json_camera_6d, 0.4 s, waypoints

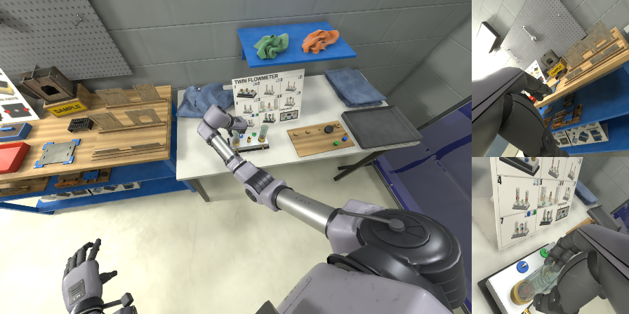R 3 -128 812, 0 47 88, 83 -49 27, 42, tips 15 18 124, 23 74 125, 5 75 125, -12 43 56, -28 40 51. L -422 327 503, -35 12 93, 49 87 7, 96, tips 15 12 123, 26 -105 124, 5 -106 125, -16 -106 122, -40 -102 103. Base. Head -39 62. Camera 1614, 0 -47 -88
{"right": {"position": [0.003, -0.128, 0.812], "rotation": [-0.561, -0.729, 0.392, 0.828, -0.494, 0.266], "gripper": 0.042, "thumb": [0.015, 0.018, 0.124], "index": [0.023, 0.074, 0.125], "middle": [0.005, 0.075, 0.125], "ring": [-0.012, 0.043, 0.056], "little": [-0.028, 0.040, 0.051]}, "left": {"position": [-0.422, 0.327, 0.503], "rotation": [0.801, -0.480, 0.358, 0.489, 0.869, 0.072], "gripper": 0.096, "thumb": [0.015, 0.012, 0.123], "index": [0.026, -0.105, 0.124], "middle": [0.005, -0.106, 0.125], "ring": [-0.016, -0.106, 0.122], "little": [-0.040, -0.102, 0.103]}, "base": [0.000, 0.000, 0.000], "head": [-0.679, 1.084]}

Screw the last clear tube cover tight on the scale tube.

{"right": {"position": [0.004, -0.127, 0.813], "rotation": [-0.994, -0.093, 0.052, 0.107, -0.875, 0.472], "gripper": 0.042, "thumb": [0.015, 0.019, 0.124], "index": [0.023, 0.075, 0.126], "middle": [0.005, 0.076, 0.125], "ring": [-0.012, 0.040, 0.065], "little": [-0.027, 0.038, 0.058]}, "left": {"position": [-0.422, 0.327, 0.503], "rotation": [0.800, -0.480, 0.359, 0.489, 0.869, 0.073], "gripper": 0.096, "thumb": [0.015, 0.012, 0.123], "index": [0.026, -0.105, 0.124], "middle": [0.005, -0.106, 0.125], "ring": [-0.016, -0.106, 0.122], "little": [-0.040, -0.102, 0.103]}, "base": [0.000, 0.000, 0.000], "head": [-0.679, 1.083]}
